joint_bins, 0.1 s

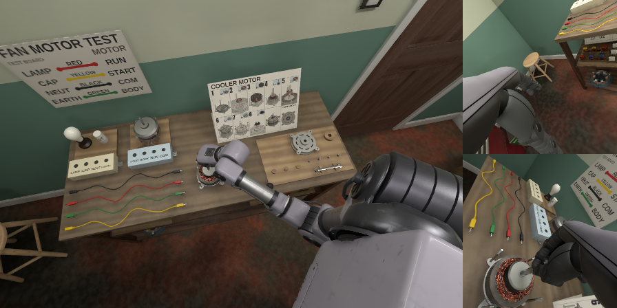R joints -7 3 104 9 -57 -18, 449 -272 150, 8 -8 -99, 96 26 6, 0, tips 13 42 123, 21 47 122, 5 60 126, -12 43 56, -28 40 50. L joints -52 49 123 -4 -37 59, 265 415 198, 0 0 -100, -99 -14 0, 96, tips 15 12 123, 26 -105 124, 5 -106 125, -16 -106 122, -40 -102 103. Torso joints 662. Base. Head -57 65. Camera 193 -51 953, 23 -35 -91, -84 -54 0

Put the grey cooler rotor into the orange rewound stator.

128 128 127 128 129 128 0 128 128 128 128 128 128 128 128 128 128 128 128 128 128 128 128 128 128 128 128 128 255 128 128 128 128 128 128 128 128 128 128 128 128 128 128 128 128 128 128 128 128 128
